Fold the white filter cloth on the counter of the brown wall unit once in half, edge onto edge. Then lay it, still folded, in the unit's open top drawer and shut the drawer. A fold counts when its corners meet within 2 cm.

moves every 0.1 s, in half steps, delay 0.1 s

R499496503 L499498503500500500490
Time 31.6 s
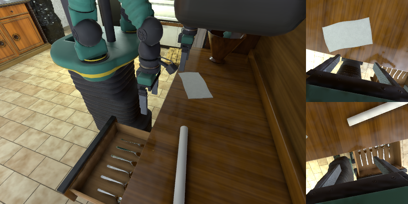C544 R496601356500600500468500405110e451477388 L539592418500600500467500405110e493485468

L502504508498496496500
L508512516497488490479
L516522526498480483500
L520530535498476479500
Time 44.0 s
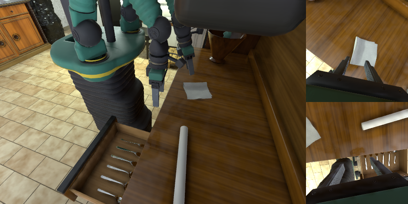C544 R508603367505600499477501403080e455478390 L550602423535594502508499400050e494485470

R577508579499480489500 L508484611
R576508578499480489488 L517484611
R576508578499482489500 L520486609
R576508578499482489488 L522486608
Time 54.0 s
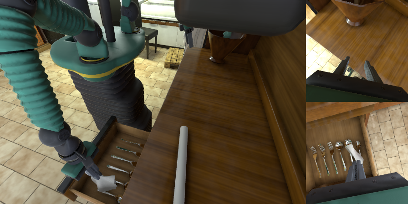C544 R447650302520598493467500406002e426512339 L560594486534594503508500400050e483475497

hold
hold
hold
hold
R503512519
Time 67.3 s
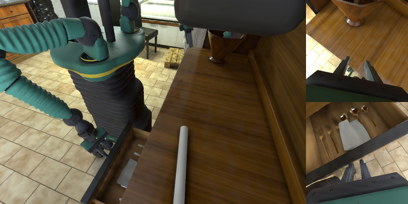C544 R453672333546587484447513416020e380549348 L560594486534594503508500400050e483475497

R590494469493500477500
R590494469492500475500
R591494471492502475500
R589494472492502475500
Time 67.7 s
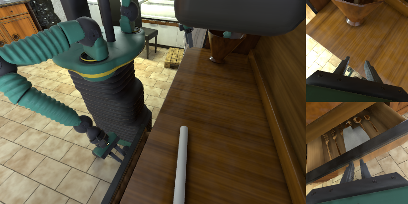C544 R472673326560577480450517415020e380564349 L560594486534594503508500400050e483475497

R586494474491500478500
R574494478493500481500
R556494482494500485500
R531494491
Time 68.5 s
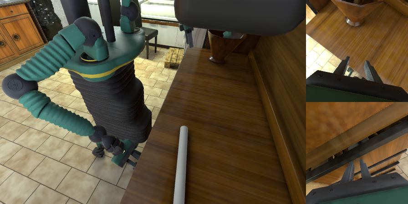C544 R492672319572565475453520414020e384578351 L560594486534594503508500400050e483475497

R503498501
R504498500
R509498500
R509498500
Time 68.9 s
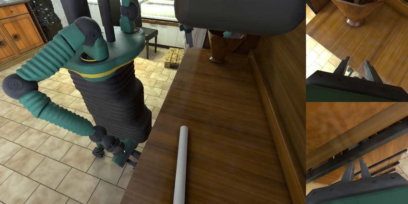C544 R492672319572565475453520414020e385578351 L560594486534594503508500400050e483475497

R511498499
R509498500
R509498500
R509498500
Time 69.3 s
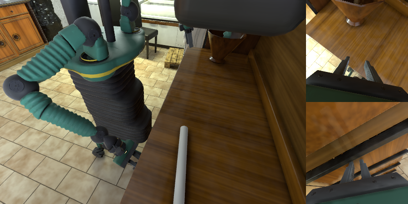C544 R494672319572565475453520414020e386578350 L560594486534594503508500400050e483475497

R509498500
R501498502
hold
hold
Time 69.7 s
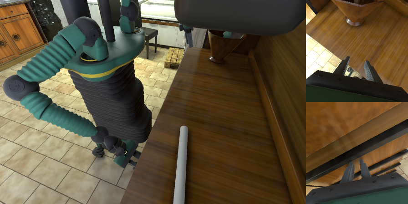C544 R494672318572565476453520414020e387578349 L560594486534594503508500400050e483475497

hold
hold
hold
R488494506
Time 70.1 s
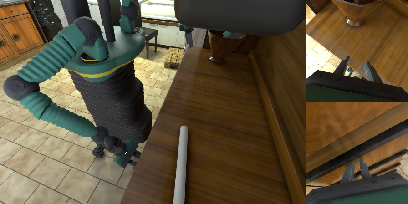C544 R494672318572565475453520414020e386578349 L560594486534594503508500400050e483475497

R471488513
R447480520
R430474525
R420472528
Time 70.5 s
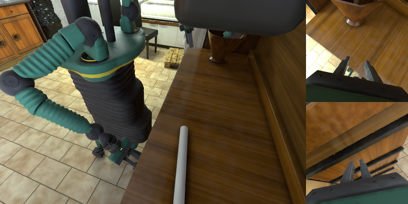C544 R487669321572565475453520414020e381576352 L560594486534594503508500400050e483475497

R425474530
R442480523e462468535
R461486516e483468511
R480492508e495476498
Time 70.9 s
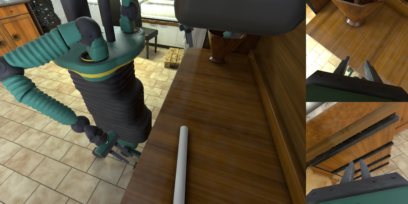C544 R472665326572565475453520414020e369566362 L560594486534594503509500400050e483474497

R493496504e497490499
hold
hold
hold
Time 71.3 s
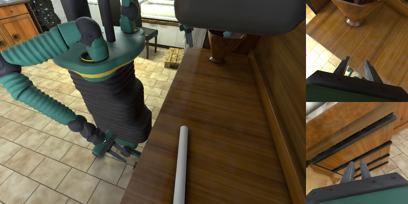C544 R471665327572565475453520414020e369565362 L560594486534594503508500400050e483475497

hold
hold
hold
hold
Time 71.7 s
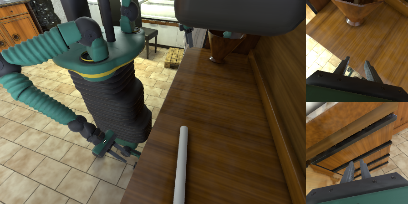C544 R471665327572565475453520414020e369565362 L560594486534594503508500400050e483475497

R499496503
hold
hold
hold
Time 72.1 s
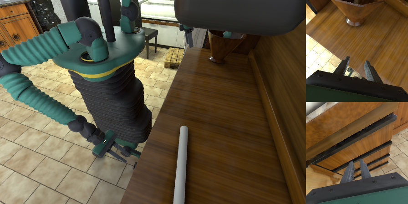C544 R471665327572565475453520414020e369565362 L560594486534594503508500400050e483475497

done
